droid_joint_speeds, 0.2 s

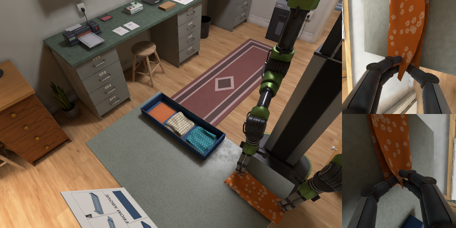R joints -17 -3 88 8 -74 8, 537 -66 32, 73 21 -65, 67 -3 74, 0, tips 0 -6 143, 12 7 145, -12 7 145. L joints -4 -3 88 11 -77 -10, 545 138 32, 71 -27 -65, -67 3 -74, 0, tips 0 12 145, 12 -2 146, -12 -1 146. Torso joints 754. Base. Camera 1009 38 950, -41 -49 -77, -71 70 -7

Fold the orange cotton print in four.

[0.00, 0.00, 0.00, 0.00, 0.00, 0.00, 1.00, 0.000, -0.034, 0.009, 0.000, 0.028, 0.004, 0.000, 0.030, 0.006, 0.00, 0.00, 0.00, 0.00, 0.00, 0.00, 1.00, 0.000, 0.027, 0.008, 0.000, -0.046, 0.011, 0.000, -0.054, 0.012, 0.000, 0.000, 0.000, 0.00]
